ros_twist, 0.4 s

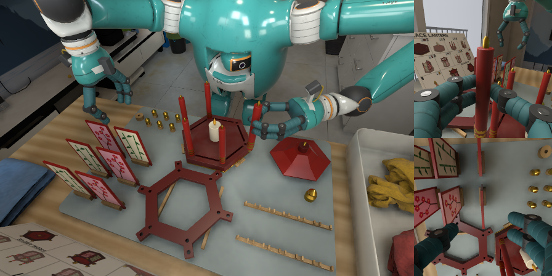R 552 -177 1021, 0 0 -100, -100 -1 0, 60, tips 0 -39 145, 12 38 147, -12 38 147. L 487 160 996, 50 -86 -5, -86 -50 0, 11, tips 0 15 145, 12 -13 146, -12 -14 146. Base. Camera 848 190 1340, -62 -27 -74, -33 94 -7

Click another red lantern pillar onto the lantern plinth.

right_twist: {linear: {x: 0.000, y: 0.000, z: 0.000}, angular: {x: 0.00, y: 0.00, z: 0.00}}
right_gripper: {position: 0.060}
right_thumb: {thumb_x: 0.000, thumb_y: 0.000, thumb_z: 0.000}
right_index: {index_x: 0.000, index_y: 0.000, index_z: 0.000}
right_middle: {middle_x: 0.000, middle_y: 0.000, middle_z: 0.000}
left_twist: {linear: {x: -0.045, y: -0.015, z: -0.006}, angular: {x: 0.00, y: 0.00, z: -0.14}}
left_gripper: {position: 0.001}
left_thumb: {thumb_x: 0.000, thumb_y: 0.000, thumb_z: 0.000}
left_index: {index_x: 0.000, index_y: 0.000, index_z: 0.000}
left_middle: {middle_x: 0.000, middle_y: 0.000, middle_z: 0.000}
cmd_vel: {linear: {x: 0.000, y: 0.000}, angular: {z: 0.000}}
